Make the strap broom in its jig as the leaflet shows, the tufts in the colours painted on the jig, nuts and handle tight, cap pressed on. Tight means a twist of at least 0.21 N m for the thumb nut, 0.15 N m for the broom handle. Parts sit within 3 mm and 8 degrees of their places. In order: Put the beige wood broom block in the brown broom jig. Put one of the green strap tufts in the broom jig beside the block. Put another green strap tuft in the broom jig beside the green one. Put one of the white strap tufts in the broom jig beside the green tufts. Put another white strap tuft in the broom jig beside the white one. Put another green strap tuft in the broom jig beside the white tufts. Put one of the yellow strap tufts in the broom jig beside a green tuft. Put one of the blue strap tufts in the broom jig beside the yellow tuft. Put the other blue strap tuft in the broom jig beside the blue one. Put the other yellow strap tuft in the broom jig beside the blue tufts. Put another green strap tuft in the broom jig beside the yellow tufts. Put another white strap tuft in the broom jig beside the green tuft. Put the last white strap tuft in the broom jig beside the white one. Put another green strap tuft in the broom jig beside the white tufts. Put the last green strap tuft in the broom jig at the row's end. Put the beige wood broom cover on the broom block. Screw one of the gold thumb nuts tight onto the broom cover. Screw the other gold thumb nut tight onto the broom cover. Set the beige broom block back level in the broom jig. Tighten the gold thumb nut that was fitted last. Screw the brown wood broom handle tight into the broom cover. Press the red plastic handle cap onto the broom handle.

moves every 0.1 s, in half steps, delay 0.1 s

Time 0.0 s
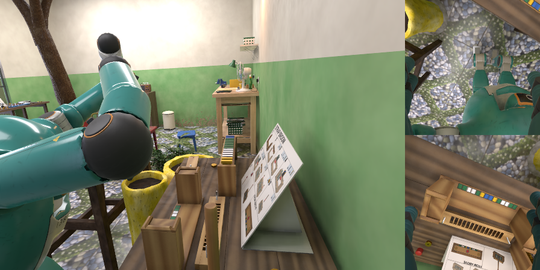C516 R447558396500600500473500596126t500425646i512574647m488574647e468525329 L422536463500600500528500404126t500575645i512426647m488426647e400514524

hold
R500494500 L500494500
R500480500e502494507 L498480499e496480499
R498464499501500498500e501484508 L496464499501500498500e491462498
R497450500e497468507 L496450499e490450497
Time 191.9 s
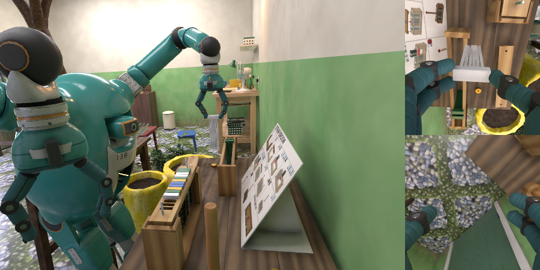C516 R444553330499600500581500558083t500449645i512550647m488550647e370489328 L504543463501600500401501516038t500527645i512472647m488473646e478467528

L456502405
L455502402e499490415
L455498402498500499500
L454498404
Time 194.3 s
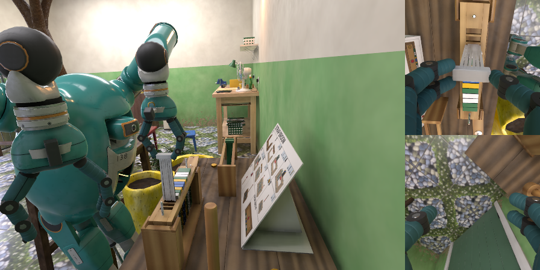C516 R444553330500600500581500558083t500449645i512550647m488550647e369489328 L471552395502600500401502516038t500527645i512472647m488473646e468474467

hold
hold
hold
hold
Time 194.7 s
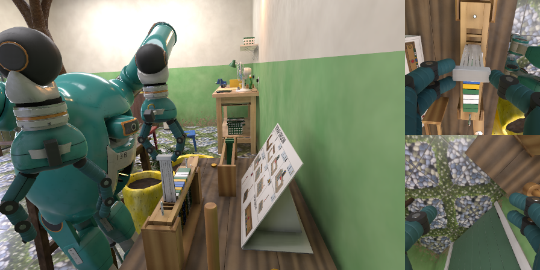C516 R444553330499600500581500558083t500449645i512550647m488550647e369489328 L471553395502600500401502516038t500527645i512472647m488473646e467474467

L500502500
L499506502
L500510500
L501508498
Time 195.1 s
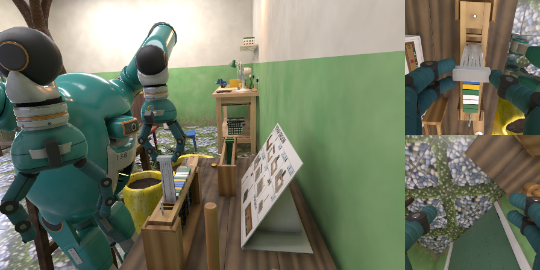C516 R444553330500600500581500558083t500449645i512550647m488550647e369489328 L471554395503600500401502516038t500527645i512472647m488473646e467474467

L500506500
L500502500
hold
hold
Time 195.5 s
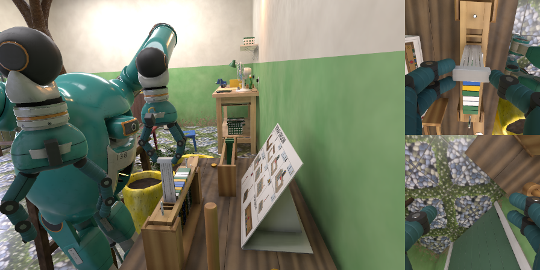C516 R444553330500600500581500558083t500449645i512550647m488550647e369489328 L471555395502600500401502516038t500527645i512472647m488473646e467475466

L500506500
L500512500
L502526501
L502536501
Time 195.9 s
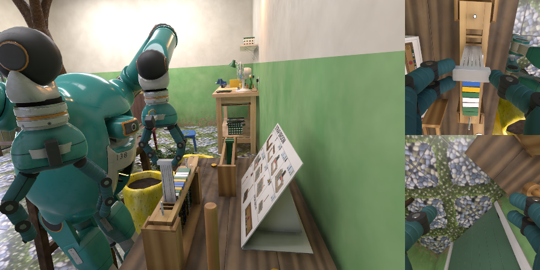C516 R444553330500600500581500558083t500449645i512550647m488550647e369489328 L471558395502600500401502516038t500527645i512472647m488473646e468476466

L500544500
L500546500
L500548500
L500548500e502518488
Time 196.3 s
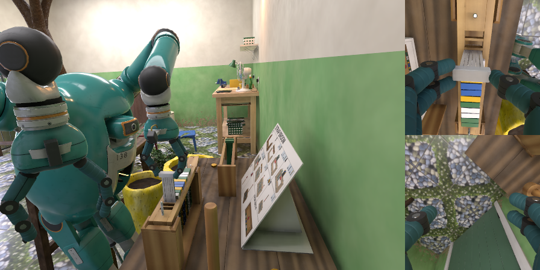C516 R444553330500600500581500558083t500449645i512550647m488550647e369489328 L471566395502600500401502516038t500527645i512472647m488473646e469479465

L500550500
L500548500
L498542499
L498530499
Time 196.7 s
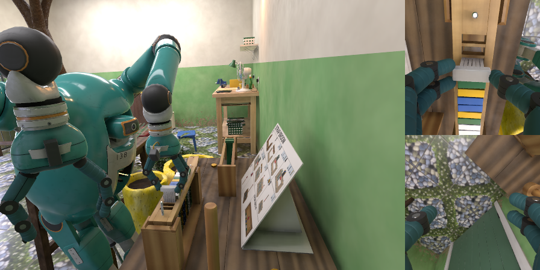C516 R444553330499600500581500558083t500449645i512550647m488550647e369489328 L471578395502600500401502516038t500527645i512472647m488473646e470485461

L499522502
L500516500
L501510498
hold
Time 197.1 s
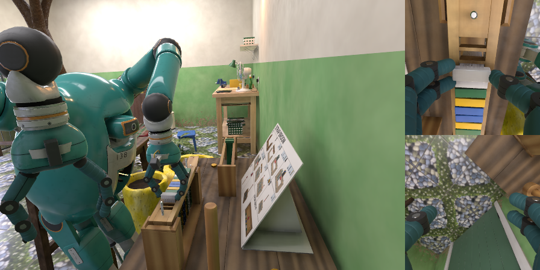C516 R444553330500600500581500558083t500449645i512550647m488550647e369489328 L471581395502600500401502516038t500527645i512472647m488473646e471487461

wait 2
Lt500495499i500505499m500503499
Lt500501500i500501500m500501500
Lt500502500i500498500m500498500
Lt500502500i500497500m500497500
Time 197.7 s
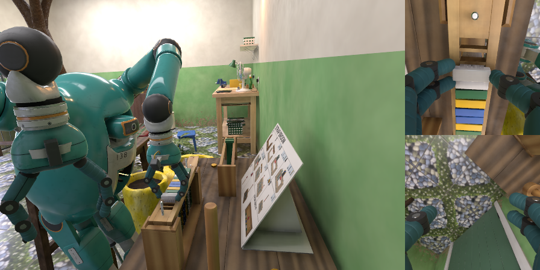C516 R444553330500600500581500558083t500449645i512550647m488550647e369489328 L471582395502600500401502516039t500528645i512472647m488472646e471487461

Lt500503500i500496500m500496500
Lt500508500i500492500m500492500
hold
hold
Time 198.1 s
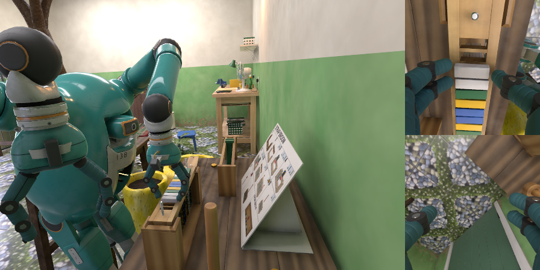C516 R444553330500600500581500558083t500449645i512550647m488550647e369489328 L471581395502600500401502516050t500534645i512466647m488467646e471487461

hold
hold
hold
hold
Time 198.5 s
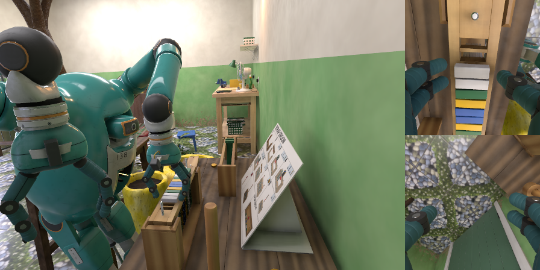C516 R444553330500600500581500558083t500449645i512550647m488550647e369489328 L471581395502600500401502516057t500537645i512463647m488464646e471487461

hold
hold
hold
L500490500
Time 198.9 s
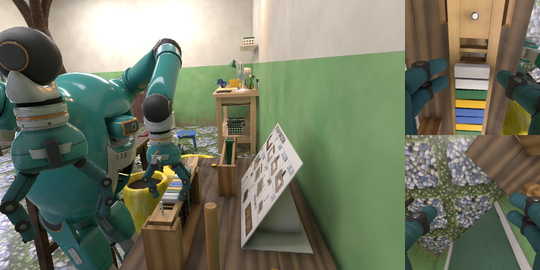C516 R444553330500600500581500558083t500449645i512550647m488550647e369489328 L471581395502600500401502516057t500537645i512463647m488464646e471487461

L500478500
L500460500
L502448507e495468516
Re499504502 L510446529
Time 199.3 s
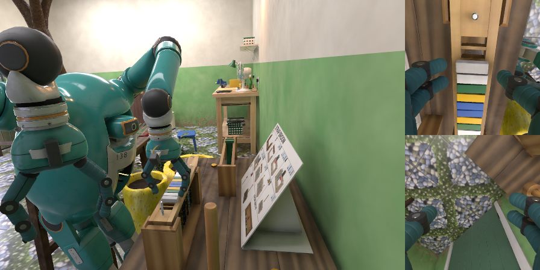C516 R444553330500600500581500558083t500449645i512550647m488550647e369489328 L471577395503600500401503516057t500537645i512463647m488464646e470485462

L523454554e515454555
Re500506500 L532480582
L538482590e523458580
L534512599502500504500
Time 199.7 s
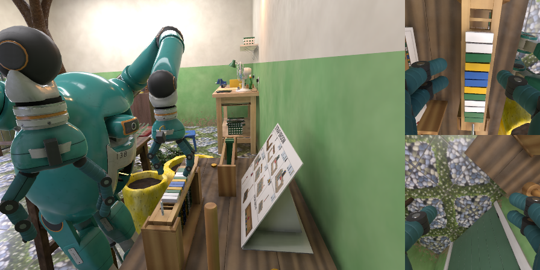C516 R444553330500600500581500558083t500449645i512550647m488550647e370490328 L477567408503600499401503516057t500537645i512463647m488464646e475475477

L539496593e522474582
L539498595
L538506597
L539508598e518494583
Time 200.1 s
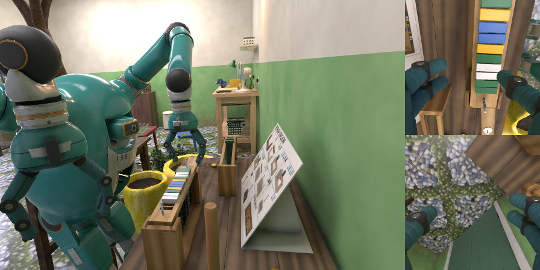C516 R444553330500600500581500558083t500449645i512550647m488550647e369490328 L485568428502600500401502516057t500537645i512463647m488464646e480471495

L542502598
L540500597
L541504599e504502588
L541504599
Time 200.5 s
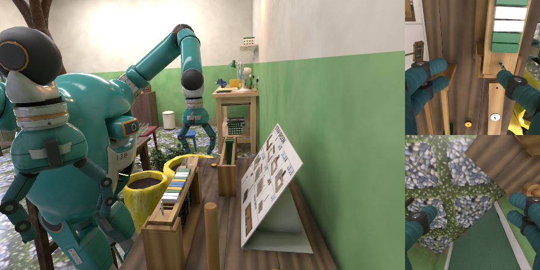C516 R444553330500600500581500558083t500449645i512550647m488550647e369489328 L494568449502600500401502516057t500537645i512463647m488464646e482470514

L539504598502500501500e494506587
L539504598
L540502597e486512584
L539500598500500500500
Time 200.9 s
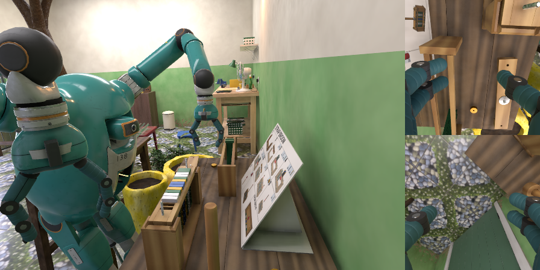C516 R444553330499600500581500558083t500449645i512550647m488550647e369490328 L501569468501600500401501516057t500537645i512463647m488464646e482472529

L539502598e484532590
L538502597
L540502597e478540582
L539504595
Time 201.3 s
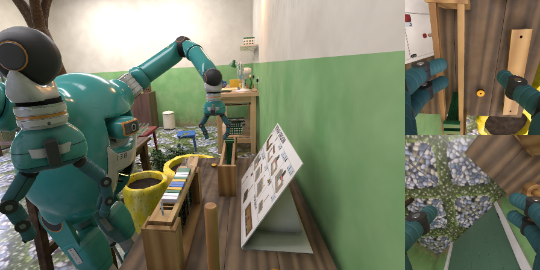C516 R444553330500600500581500558083t500449645i512550647m488550647e369489328 L510569489501600499401501516057t500537645i512463647m488464646e478477548

L539502598502500501500
L540500597
L539502595e474532548
L538502597
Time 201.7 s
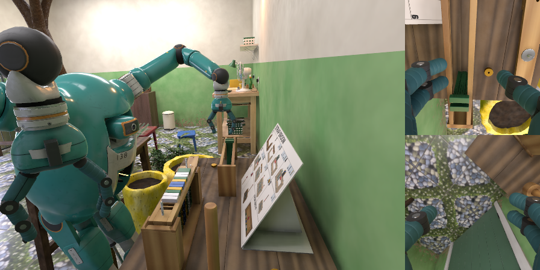C516 R444553330500600500581500558083t500449645i512550647m488550647e369490328 L520570512500600500401500516057t500537645i512463647m488464646e471486564

L535508597
L530520578
L522542556
L513554531
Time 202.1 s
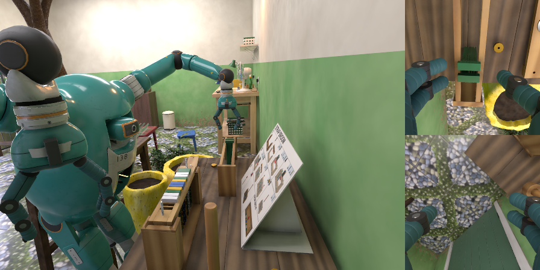C516 R444553330500600500581500558083t500449645i512550647m488550647e369490328 L527573530500600500401500516057t500537645i512463647m488464646e468492570

L506558512
L500554500
L498546499
L497532497
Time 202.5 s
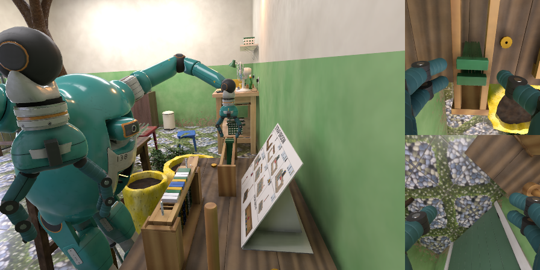C516 R444553330500600500581500558083t500449645i512550647m488550647e369490328 L528584533500600500401500516057t500537645i512463647m488464646e470495569

L497520497
L500510497
hold
hold
